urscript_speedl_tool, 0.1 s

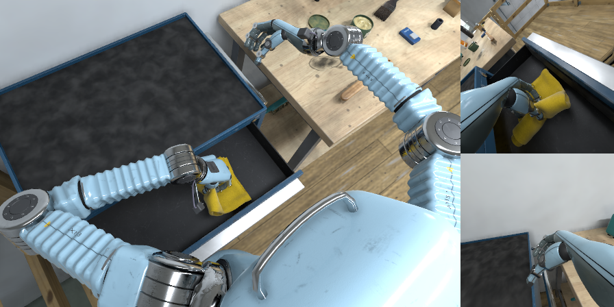R 125 627 587, -61 73 -31, -29 16 94, 55, tips 17 54 128, 25 125 128, 7 125 127, -11 125 123, -28 128 106. L 11 816 243, -38 90 -22, -78 -44 -45, 5, tips 15 -80 126, 25 -100 127, 6 -103 127, -11 -96 123, -28 -98 106. Camera 1709, 8 91 40, 100 -9 0

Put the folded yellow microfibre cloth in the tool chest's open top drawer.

speedl(in_tool([0.000, 0.000, 0.000, 0.00, 0.00, 0.00]), a=5) # right
rq_move(126) # right
set_thumb([0.000, 0.000, 0.000]) # right
set_index([0.000, 0.000, 0.000]) # right
set_middle([0.000, 0.000, 0.000]) # right
set_ring([0.000, 0.000, 0.000]) # right
set_little([0.000, 0.000, 0.000]) # right
speedl(in_tool([0.001, 0.042, -0.009, 0.00, 0.00, 0.00]), a=5) # left
rq_move(255) # left
set_thumb([0.000, 0.000, 0.000]) # left
set_index([0.000, 0.000, 0.000]) # left
set_middle([0.000, 0.000, 0.000]) # left
set_ring([0.000, 0.000, 0.000]) # left
set_little([0.000, 0.000, 0.000]) # left
